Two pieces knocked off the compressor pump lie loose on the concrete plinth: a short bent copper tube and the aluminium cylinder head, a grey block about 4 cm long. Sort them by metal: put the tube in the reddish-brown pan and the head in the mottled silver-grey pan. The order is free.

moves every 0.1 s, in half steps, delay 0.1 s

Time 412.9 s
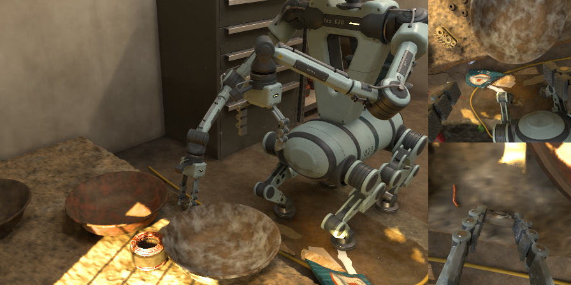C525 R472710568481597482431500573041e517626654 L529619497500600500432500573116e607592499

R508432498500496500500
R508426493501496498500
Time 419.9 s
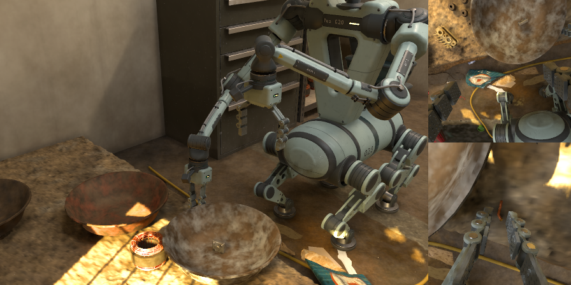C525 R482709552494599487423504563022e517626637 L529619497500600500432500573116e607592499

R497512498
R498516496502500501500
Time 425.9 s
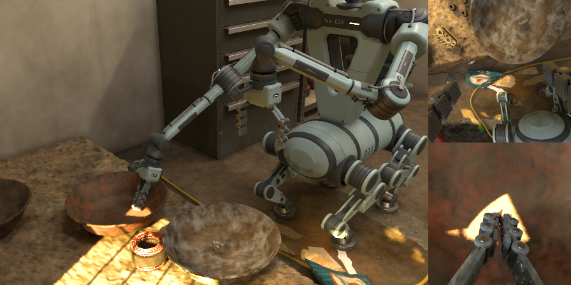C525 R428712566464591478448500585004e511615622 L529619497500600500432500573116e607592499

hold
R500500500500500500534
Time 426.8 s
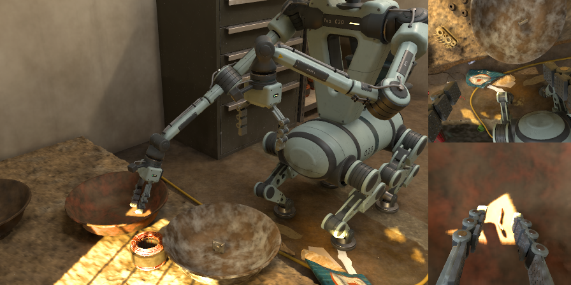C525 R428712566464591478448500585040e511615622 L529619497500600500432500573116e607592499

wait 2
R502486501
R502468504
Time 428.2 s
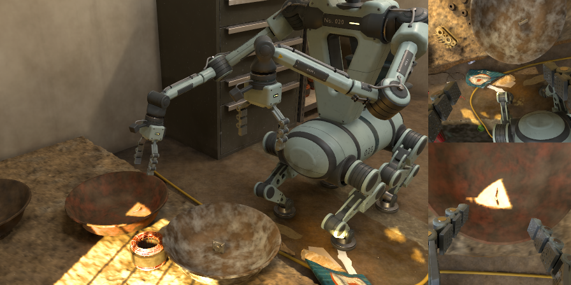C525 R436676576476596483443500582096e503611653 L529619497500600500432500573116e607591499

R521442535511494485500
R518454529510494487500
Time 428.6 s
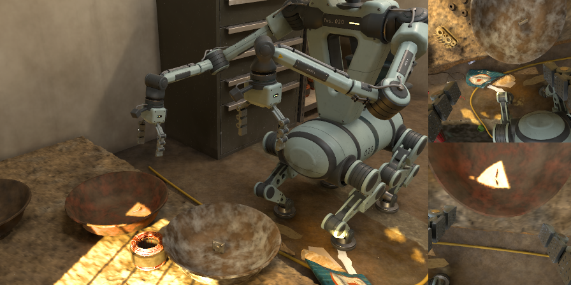C525 R441664583486598490439500579115e501607658 L529619497500600500432500573116e607591499

R506490510503498495500
hold
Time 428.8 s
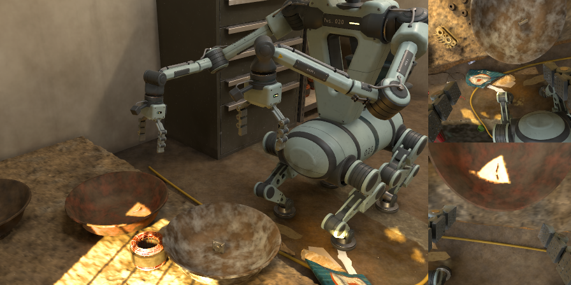C525 R442662584488599491438500579115e500605658 L529619497500600500432500573116e607591499

hold
hold
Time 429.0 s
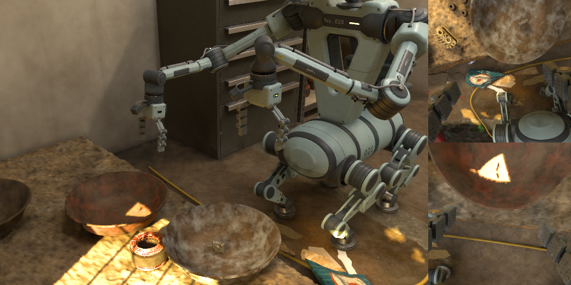C525 R442662585489599491438500579115e500605659 L529619497500600500432500573116e607591499

hold
hold
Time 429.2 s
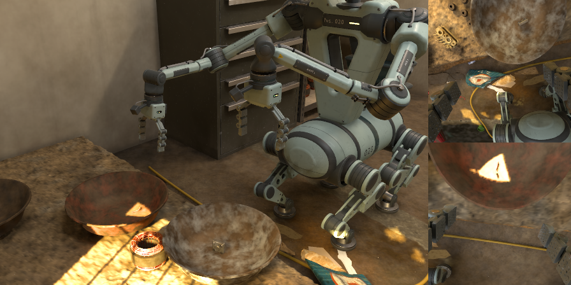C525 R442662585489599491438500579115e500605658 L529619497500600500432500573116e607591499

hold
hold
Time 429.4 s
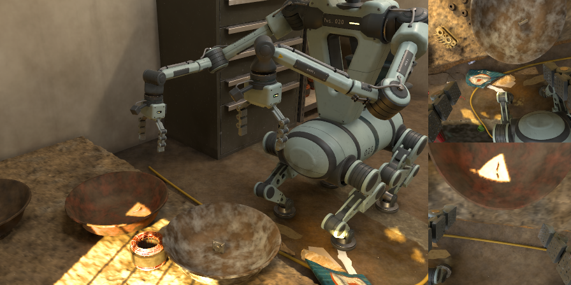C525 R442662585489599491438500579115e500605658 L529619497500600500432500573116e607591499

hold
hold
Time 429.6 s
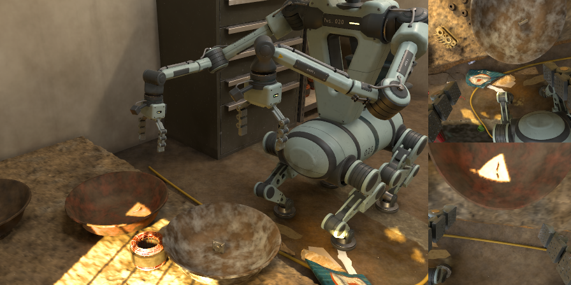C525 R442662585489599491438500579115e500605658 L529619497500600500432500573116e607591499

done
